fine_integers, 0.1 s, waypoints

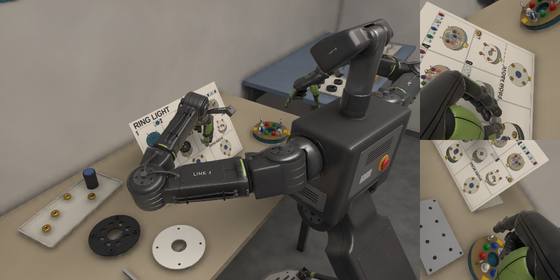R 328 -230 1040, 0 2 -100, 71 71 1, 72, tips 15 -12 123, 15 105 124, 7 44 75, -10 40 66, -21 39 60. L 430 148 992, 0 0 -100, -70 71 0, 7, tips 16 -35 125, 24 -56 125, 7 -58 125, -10 -42 57, -22 -42 52. Base. Camera -317 708 1614, 66 -51 -55, -62 -79 -2
32783,-22980,104031,-11986,-28948,-220,7152,1529,-1195,12300,1488,10539,12359,657,4375,7487,-1029,3986,6649,-2133,3873,5951,43045,14789,99174,-11953,29052,-73,654,1555,-3518,12461,2380,-5560,12542,663,-5783,12515,-980,-4198,5718,-2197,-4165,5198,0,0,0

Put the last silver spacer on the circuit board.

32875,-23216,104019,-12130,-28938,-165,7167,1583,-1212,12294,1474,10567,12421,659,4375,7476,-1035,3994,6651,-2094,3871,5931,42979,14673,99140,-11805,29109,-45,0,1626,-4154,12306,2299,-5237,12436,632,-5477,12419,-1004,-4079,5825,-2140,-4085,5266,-868,-5546,-315
